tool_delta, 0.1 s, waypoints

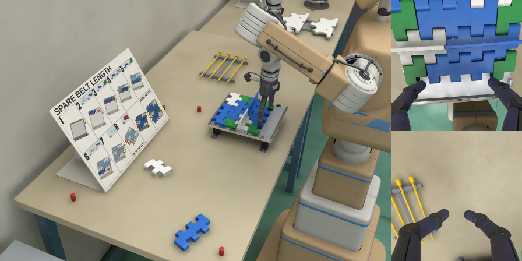R 303 828 1645, 0 100 0, 79 0 -62, 24, tips 0 -21 146, 0 20 146. L 242 882 1238, 1 100 3, 43 -3 90, 102, tips 0 60 146, 0 -59 146. Base. Camera 1830, 0 61 79, 100 0 0

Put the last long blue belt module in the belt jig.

R500500500500500500499t500500500i500500500 L499500491500500500499t500500500i500500500 B500500500
